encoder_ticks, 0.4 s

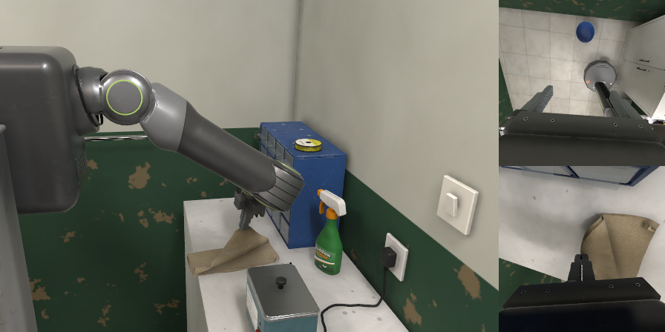R joints -11 57 90 67 -66 69, 381 -534 969, 24 13 -96, -93 -25 -26, 2. L joints 7 145 135 -41 61 -151, 310 319 1371, 0 0 -100, 0 -100 0, 110. Torso joints 921. Camera -749 -281 1576, 92 -22 -34, -22 -98 3
1924,2702,3073,2805,1294,2836,2,2127,3696,3582,1584,2739,334,110,921

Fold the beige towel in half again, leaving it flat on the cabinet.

1752,2822,3092,3072,1566,2613,0,2125,3698,3580,1585,2737,332,110,921
